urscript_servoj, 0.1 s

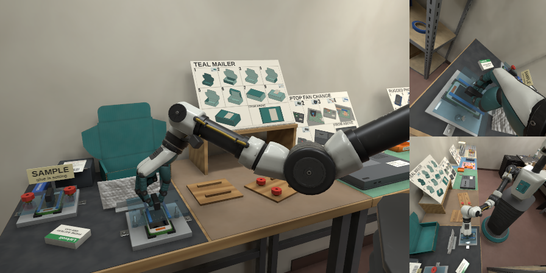R joints 51 -11 63 18 -85 -42, 643 -50 81, 0 0 -100, 62 78 0, 10, tips 15 34 124, 23 60 126, 6 59 126, -10 42 56, -22 41 51. Torso joints 372. Base. Camera 220 437 427, 47 -84 -27, -87 -48 -1
servoj([0.8851, -0.1955, 1.0930, 0.3104, -1.4846, -0.7315])
rq_move(227)
set_thumb([0.015, 0.034, 0.124])
set_index([0.023, 0.060, 0.126])
set_middle([0.006, 0.059, 0.126])
set_ring([-0.010, 0.042, 0.056])
set_little([-0.022, 0.041, 0.051])
set_torso([0.372])
set_base([0.000, 0.000, 0.0000])

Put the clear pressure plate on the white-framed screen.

servoj([0.8850, -0.1909, 1.0924, 0.3190, -1.4825, -0.7326])
rq_move(255)
set_thumb([0.017, 0.059, 0.114])
set_index([0.022, 0.047, 0.120])
set_middle([0.006, 0.046, 0.119])
set_ring([-0.010, 0.043, 0.056])
set_little([-0.021, 0.040, 0.052])
set_base([0.000, 0.000, 0.0004])
